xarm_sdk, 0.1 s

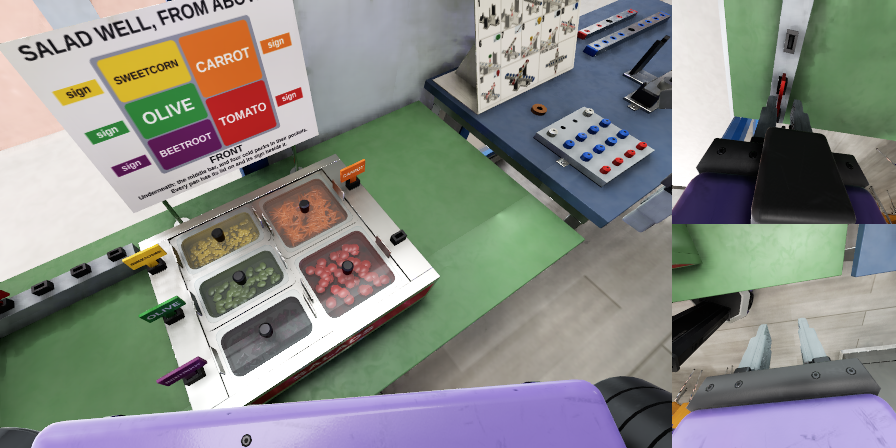R 338 -471 1063, 0 0 -100, 50 -87 0, 40. L 340 621 918, 0 0 -100, -88 -48 0, 22. Base. Head -4 58. Camera 119 -5 1433, 53 -4 -85, -7 -100 0
right.set_servo_cartesian([338.0, -470.9, 1062.8, -180.0, -0.1, 30.0])
right.set_gripper_position(358)
left.set_servo_cartesian([340.1, 620.5, 917.9, -180.0, 0.1, -61.6])
left.set_gripper_position(203)
base.move(0.0, 0.0, 0.0)
head.move(-4.1, 58.0)

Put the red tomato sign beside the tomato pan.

right.set_servo_cartesian([338.0, -471.0, 1062.7, -180.0, -0.1, 30.0])
left.set_servo_cartesian([343.0, 619.3, 914.8, -180.0, 0.1, -62.1])
head.move(-4.1, 57.9)
